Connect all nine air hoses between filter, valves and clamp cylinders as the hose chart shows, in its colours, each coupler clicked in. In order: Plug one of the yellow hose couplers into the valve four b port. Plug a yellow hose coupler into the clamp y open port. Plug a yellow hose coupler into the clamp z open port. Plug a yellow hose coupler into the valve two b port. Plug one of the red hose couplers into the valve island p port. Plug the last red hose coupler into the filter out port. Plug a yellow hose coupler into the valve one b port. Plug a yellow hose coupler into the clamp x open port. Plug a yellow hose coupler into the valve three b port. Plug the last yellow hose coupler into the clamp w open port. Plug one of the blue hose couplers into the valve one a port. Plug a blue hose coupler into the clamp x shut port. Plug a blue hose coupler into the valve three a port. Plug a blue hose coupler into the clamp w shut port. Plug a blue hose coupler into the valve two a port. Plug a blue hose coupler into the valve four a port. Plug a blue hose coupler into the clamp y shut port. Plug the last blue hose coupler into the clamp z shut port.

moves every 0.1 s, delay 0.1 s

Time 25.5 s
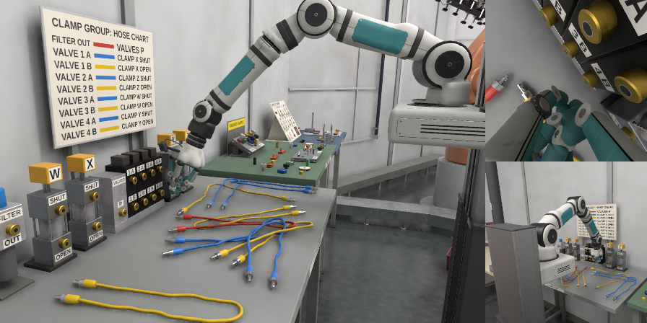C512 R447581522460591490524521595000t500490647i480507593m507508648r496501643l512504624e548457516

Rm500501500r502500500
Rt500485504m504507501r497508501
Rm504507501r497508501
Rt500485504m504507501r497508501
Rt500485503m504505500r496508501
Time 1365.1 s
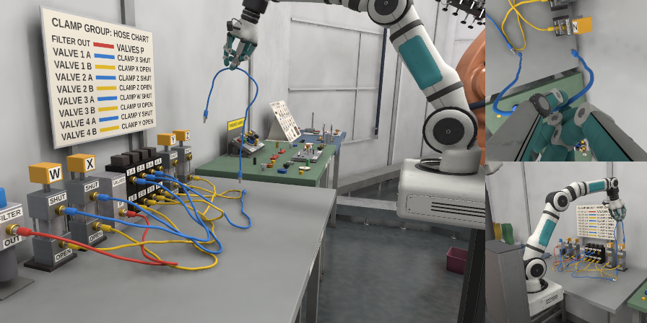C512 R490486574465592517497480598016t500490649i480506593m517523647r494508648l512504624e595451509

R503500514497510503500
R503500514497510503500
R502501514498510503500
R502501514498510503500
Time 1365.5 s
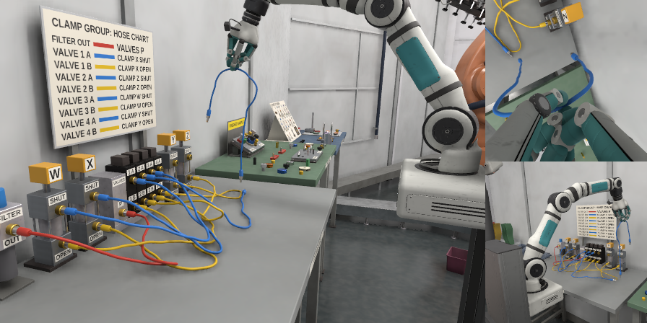C512 R491487581464591519513485598016t500490649i480506593m517523647r494508648l512504624e594452511

R502500513497510503500
R502500513497510503500
R502501513498510503500
R502501513498510503500
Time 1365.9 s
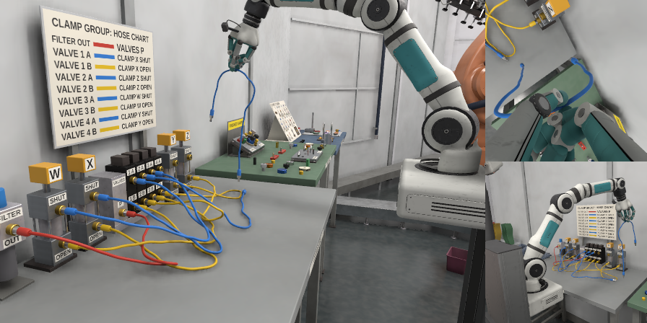C512 R491488587463591521528490595016t500490649i480506593m517523647r494508648l512504624e593454514

R502501513498510503500
R503502513498510503500
R503502512498510502500
R503501511499509502500
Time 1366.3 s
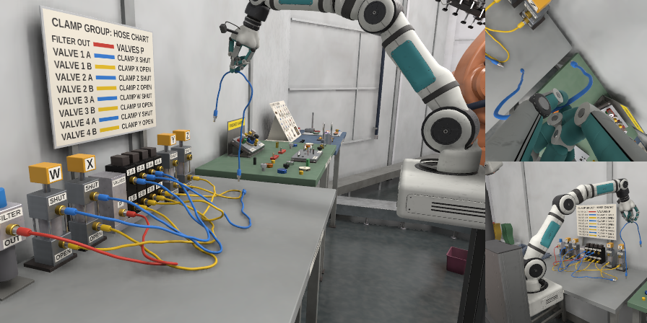C512 R492489593463590523543494590016t500490649i480506593m517523647r494508648l512504624e592455516

R502500510499508503500
R502500508499507503500
R502500508499506502500
R502500507499505501500
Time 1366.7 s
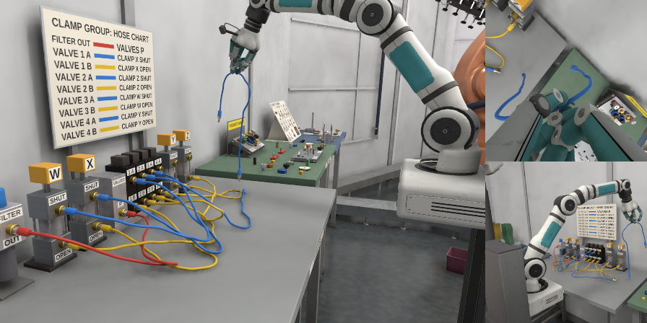C512 R492489597463589526554498584016t500490649i480506593m517523647r494508648l512504624e592456517

R502500505499504501500
R502500504499503501500
R502499503499503501500
R502499502500502501500
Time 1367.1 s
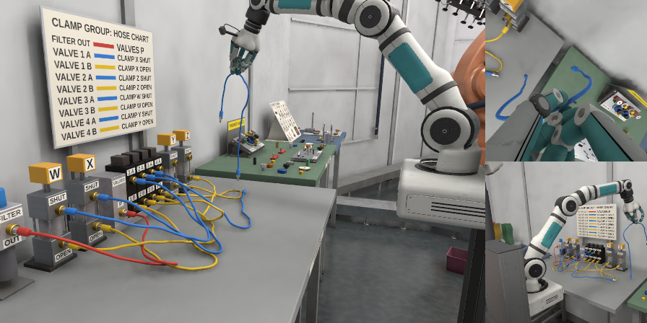C512 R492490599463589527559500581016t500490649i480506593m517523647r494508648l512504624e591457519

R501499501500501501500
hold
hold
hold
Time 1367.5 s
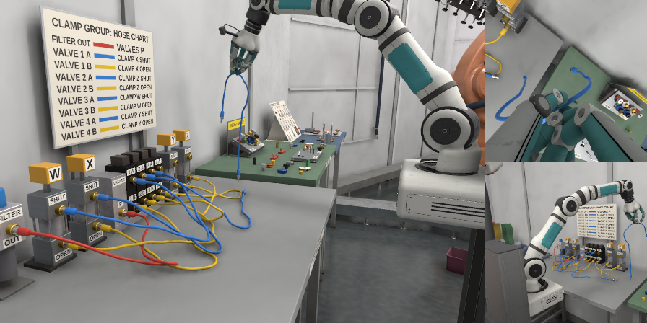C512 R492490600463589527560501580016t500490649i480506593m517523647r494508648l512504624e591457519

hold
hold
hold
hold
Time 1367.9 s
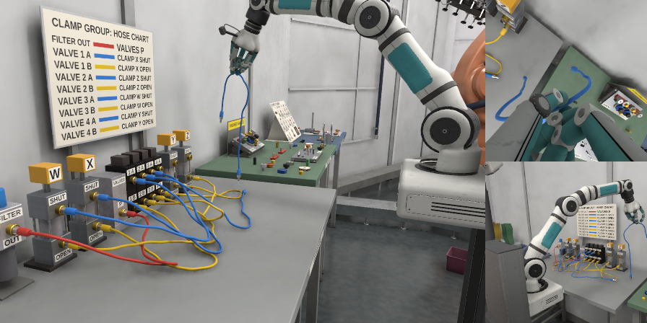C512 R492490600463589527560501580016t500490649i480506593m517523647r494508648l512504624e591457519

hold
hold
hold
hold
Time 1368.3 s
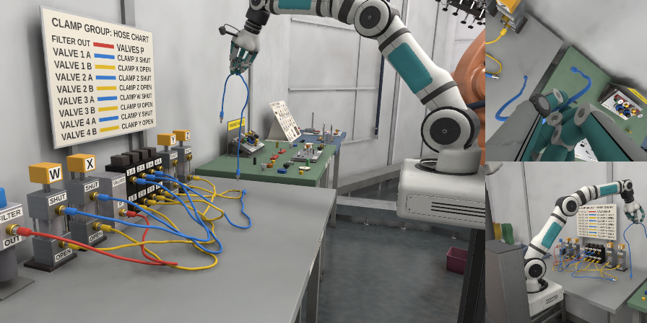C512 R492490600463589527560501580016t500490649i480506593m517523647r494508648l512504624e591457519

hold
hold
hold
hold
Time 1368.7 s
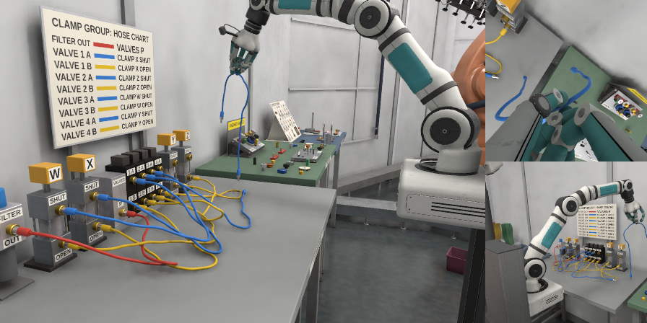C512 R492490600463589527560501580016t500490649i480506593m517523647r494508648l512504624e591457519

hold
R501500500
R501502500500501500500
R500504499
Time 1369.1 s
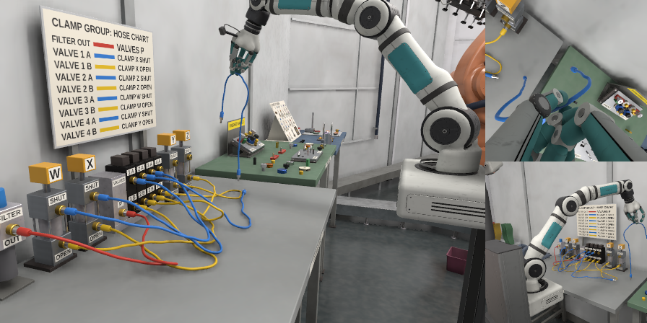C512 R492490600463589527560501580016t500490649i480506593m517523647r494508648l512504624e591457519

R499506499
R499508498499501500500
R499509496499501499500
R498509493500501499500
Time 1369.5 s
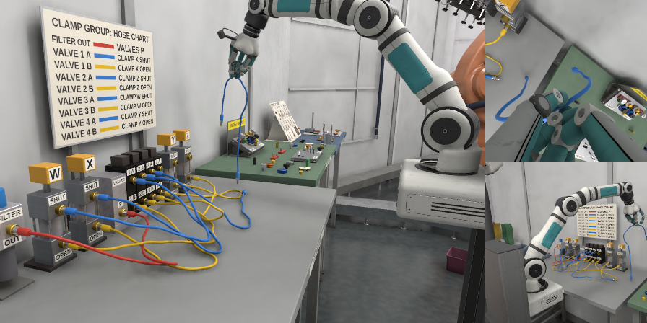C512 R491494599464589527561501579016t500490649i480506593m517523647r494508648l512504624e591457518

R498510490500501499500
R499511487500501499500
R500511486500501499500
R501510484500500498500
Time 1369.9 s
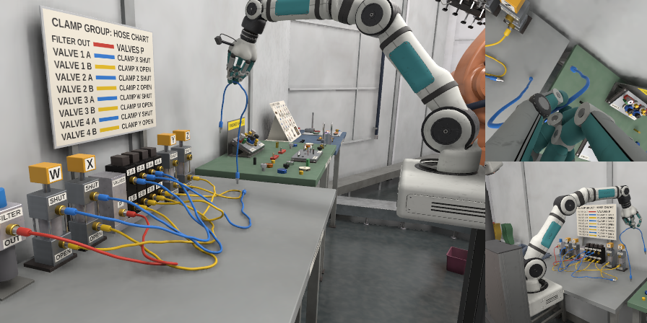C512 R490500594466590527562500578016t500490649i480506593m517523647r494508648l512504624e591455515

R502509482
R502509481500500499500
R503510481500500498500
R503510481500499498500
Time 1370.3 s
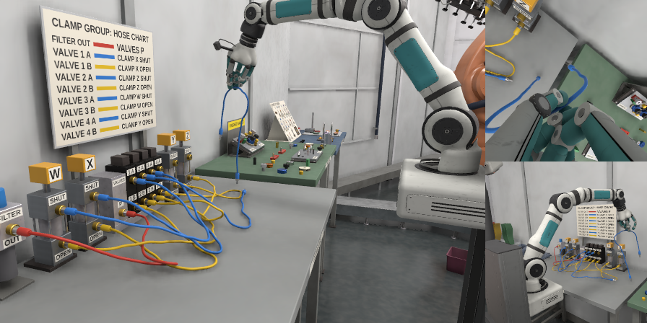C512 R490504586468591527562498578016t500490649i480506593m517523647r494508648l512504624e594452510

R504511481
R505511482499499499500
R504512483499499498500
R504513484500499498500
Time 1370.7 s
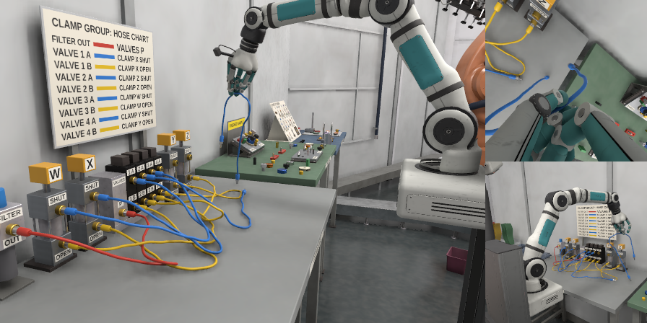C512 R491509579470592526561497579016t500490649i480506593m517523647r494508648l512504624e596450507

R504513484500498499500
R505512484500498499500
R505513485
R505514485499499499500
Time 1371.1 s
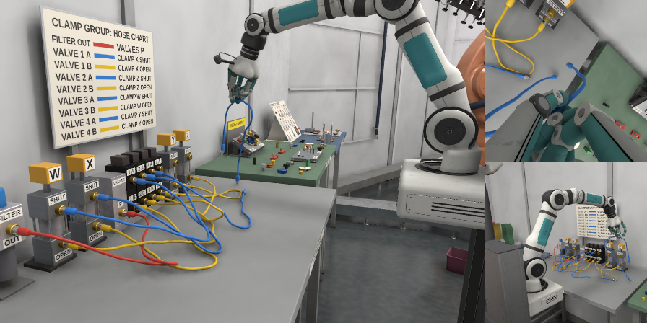C512 R493516571471592526559496580016t500490649i480506593m517523647r494508648l512504624e598448503

R504514485499498498500
R504515486
R505516486500498499500
R505515486500498499500
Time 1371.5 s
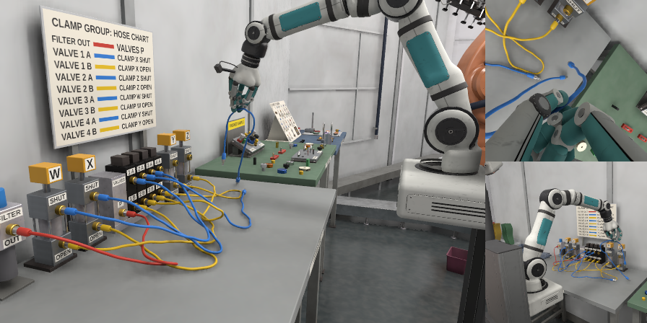C512 R494523564473593525557495582016t500490649i480506593m517523647r494508648l512504624e600447501

R505515487500498499500
R504515488500498499500
R504513489
R504511490499499499500
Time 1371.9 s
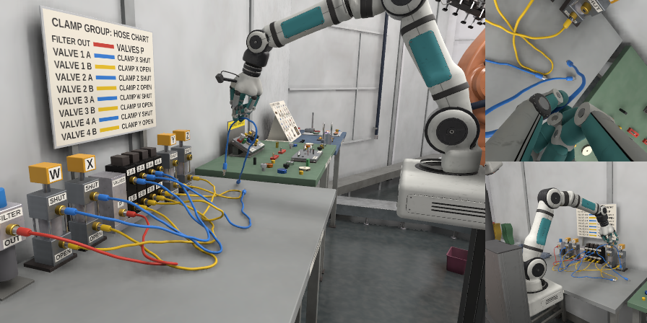C512 R495530559474593524555494583016t500490649i480506593m517523647r494508648l512504624e601446499

R505509491499499499500
R504507493500499499500
R503505495
R503503497500499500500
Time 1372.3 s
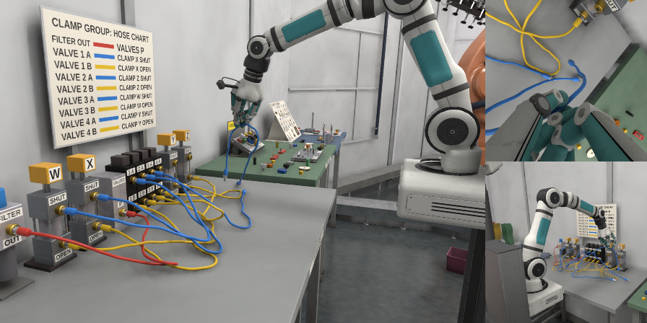C512 R496534555475594523554493584016t500490649i480506593m517523647r494508648l512504624e601446499

R503502499
R502500500
R501499500
hold
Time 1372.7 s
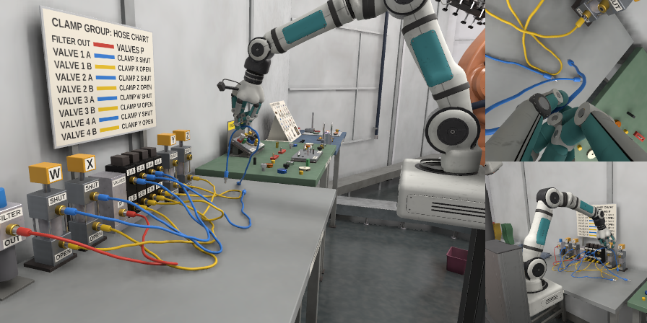C512 R497535555475594523553493585016t500490649i480506593m517523647r494508648l512504624e601446498

hold
hold
hold
hold
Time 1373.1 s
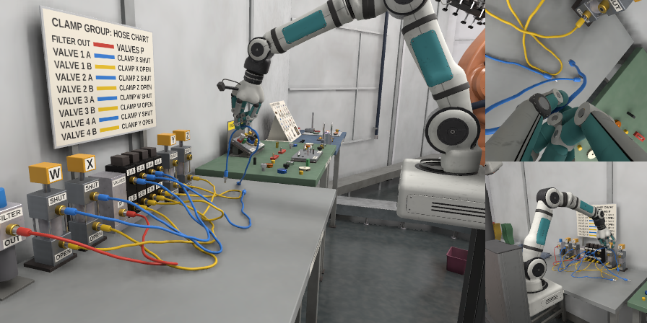C512 R497535555475594523553493585016t500490649i480506593m517523647r494508648l512504624e601446498

hold
hold
hold
R501500500501500499500
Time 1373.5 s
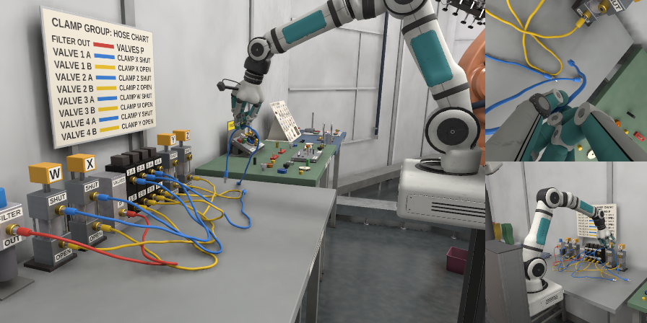C512 R497535555475594523553493585016t500490649i480506593m517523647r494508648l512504624e601446498

R500501500501499498500
R498501500502499498500
R497502500502499497500
R497502499503499496500
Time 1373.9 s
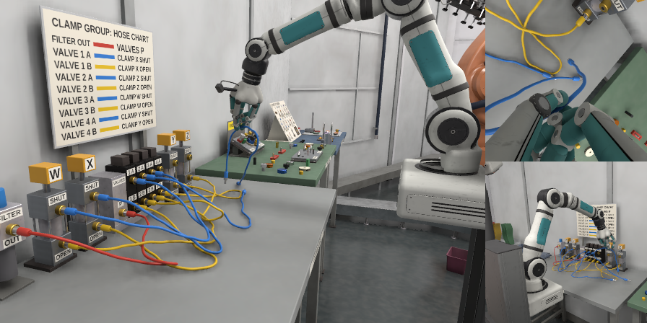C512 R496536555478594525551489585016t500490649i480506593m517523647r494508648l512504624e599447499

R496503499504499495500
R496503499504498495500
R496504500505498495500
R497505500505499494500
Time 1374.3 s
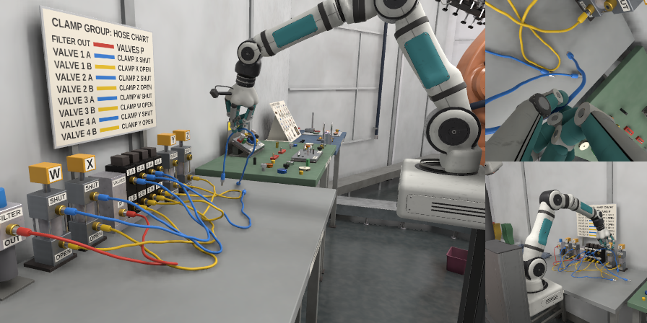C512 R493537554485594531548480585016t500490649i480506593m517523647r494508648l512504624e594449499

R498506499505499494500
R500505499504498495500
R503506498503499496500
R505507497503499496500
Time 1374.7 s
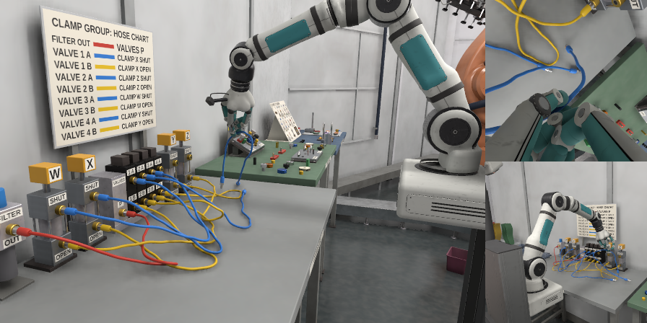C512 R493541554492593536545471585016t500490649i480506593m517523647r494508648l512504624e590451499

R507508496503499496500
R509508495502499496500
R510508494501499496500
R511507493500499497500
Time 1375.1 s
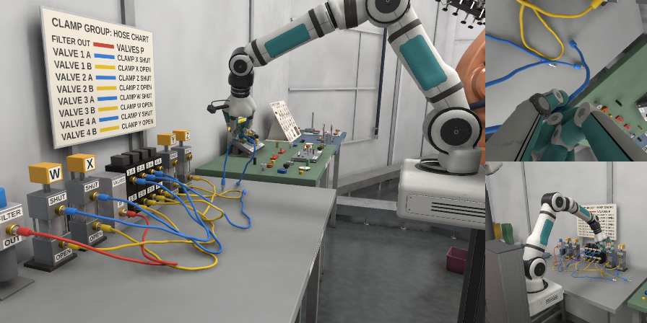C512 R496544552497592539541465584016t500490649i480506593m517523647r494508648l512504624e589451498

R511507491500499497500
R511507491500499497500
R511508491
R511508491500500498500
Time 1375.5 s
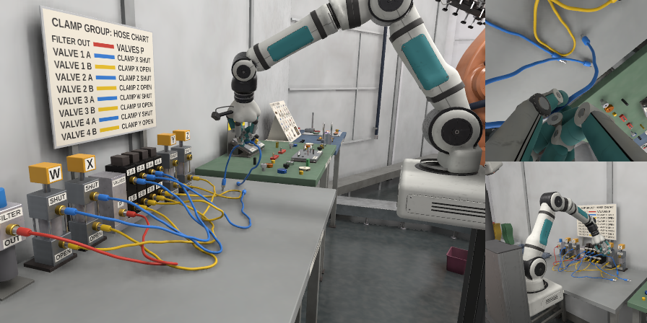C512 R501548547500592539539464585016t500490649i480506593m517523647r494508648l512504624e591450496

R511508491500499497500
R510509492499499497500
R509509492
R508508493500500498500
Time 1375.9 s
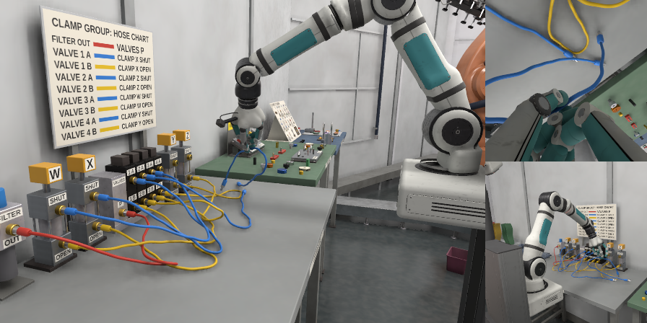C512 R504552543503592539536463585016t500490649i480506593m517523647r494508648l512504624e591450495

R508507494
R508506495499499499500
R506504496499499499500
R505503497500500499500
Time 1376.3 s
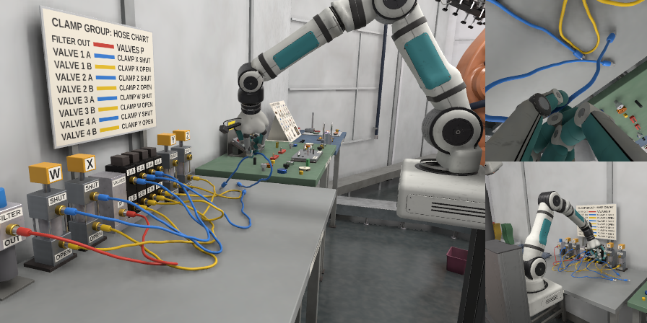C512 R507555541505592538535462586016t500490649i480506593m517523647r494508648l512504624e591450494

R503501498
R503500499
hold
hold
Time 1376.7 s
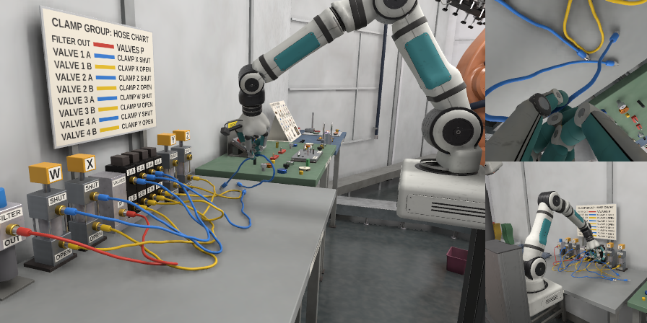C512 R508556540506592539535462586016t500490649i480506593m517523647r494508648l512504624e591450494

R501499500
hold
hold
R502500501
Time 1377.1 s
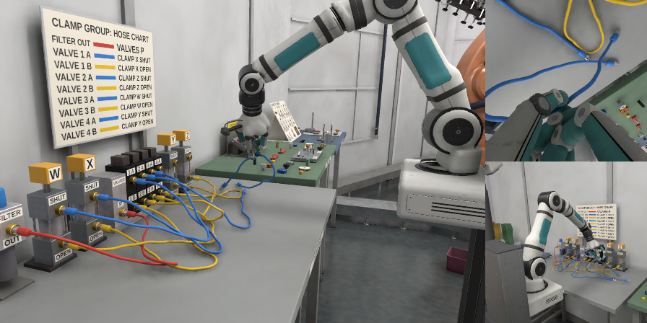C512 R508556540506592539535462586016t500490649i480506593m517523647r494508648l512504624e591450494

R503501501
R504502501500499500500
R506503501
R508506501500499500500
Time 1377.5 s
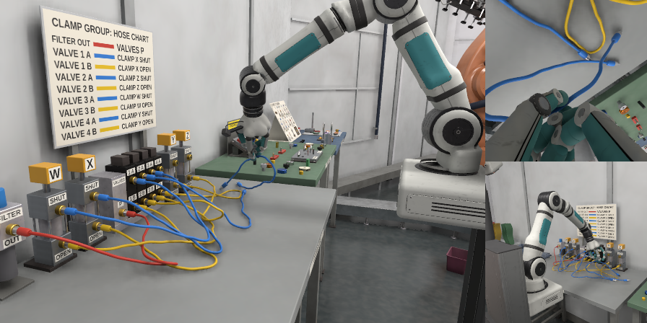C512 R509558540505592539534462586016t500490649i480506593m517523647r494508648l512504624e592449494

R509507501500498500500
R511508502
R512509502499499499500
R512510501499498499500
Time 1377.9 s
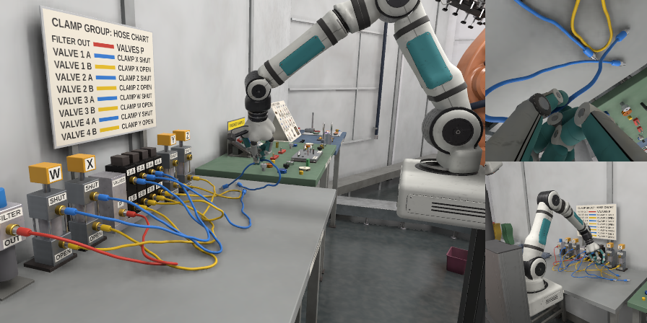C512 R513561541505592539532462587016t500490649i480506593m517523647r494508648l512504624e593449494

R511510501
R512509501500498500500
R511508501500498500500
R511509501500498500500
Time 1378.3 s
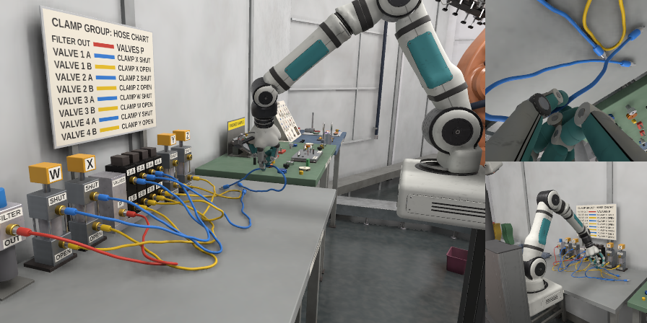C512 R518566541504592538529462588016t500490649i480506593m517523647r494508648l512504624e594448494

R510510501
R510510502499498500500
R510510502499498499500
R509509503500498499500
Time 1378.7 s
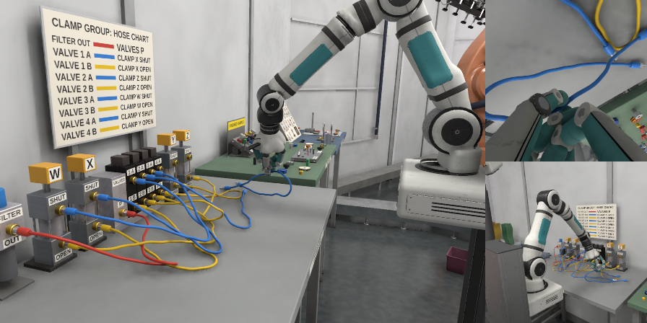C512 R521570541504593538527463589016t500490649i480506593m517523647r494508648l512504624e595448495

R509510503500498500500
R509510501
R507510499
R505510497
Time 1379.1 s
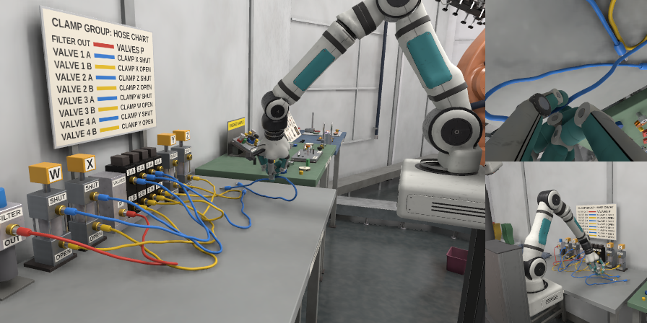C512 R525576542503593538525463589016t500490649i480506593m517523647r494508648l512504624e594449496

R503509496499501500500
R502508494499502499500
R501508494500502499500
R500506494500502500500
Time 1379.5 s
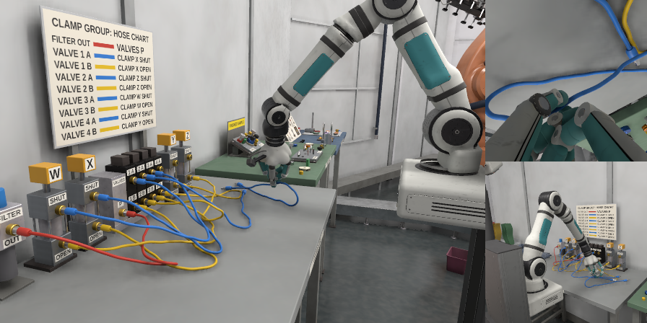C512 R525580539505593537526463589016t500490649i480506593m517523647r494508648l512504624e591450496

R500504495500502501500
R500502496
R500501498500501500500
hold
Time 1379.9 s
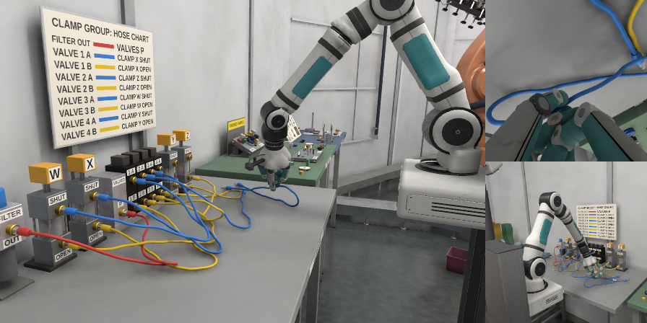C512 R524582537506593537528463588016t500490649i480506593m517523647r494508648l512504624e590451495

R501500500
hold
hold
hold
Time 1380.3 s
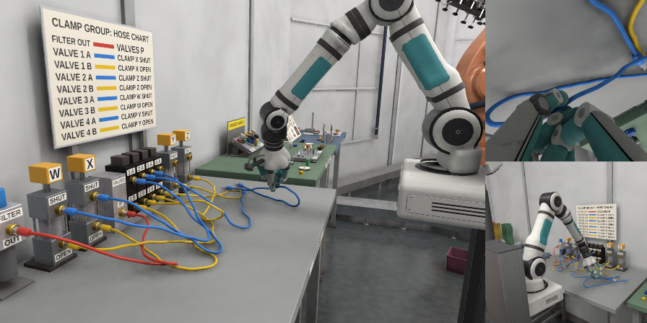C512 R524582537506593537528463588016t500490649i480506593m517523647r494508648l512504624e590451495

hold
R501499500
R500500498499501501500
R498501496499502501500
R498502494499502502500
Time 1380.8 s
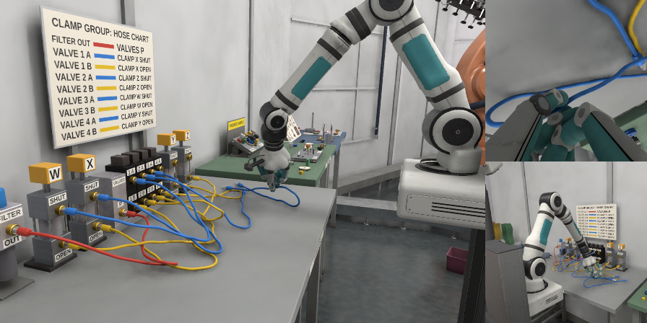C512 R524582537505593537529463588016t500490649i480506593m517523647r494508648l512504624e590451495

R497503492498503502500
R496503491498504502500
R495504491498504503500
R496505491497503503500
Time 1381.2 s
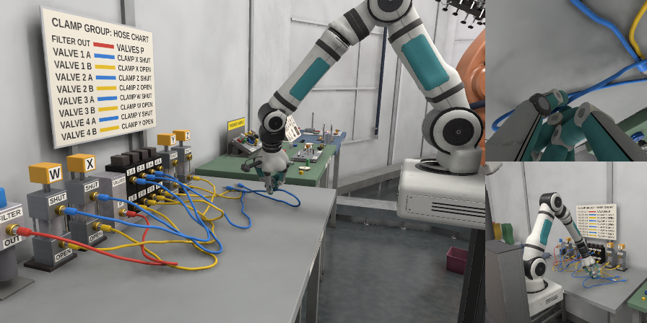C512 R522584533504594534535467587016t500490649i480506593m517523647r494508648l512504624e588452494

R497505492497503503500
R496505492497503504500
R496505492497504504500
R496505492497504504500
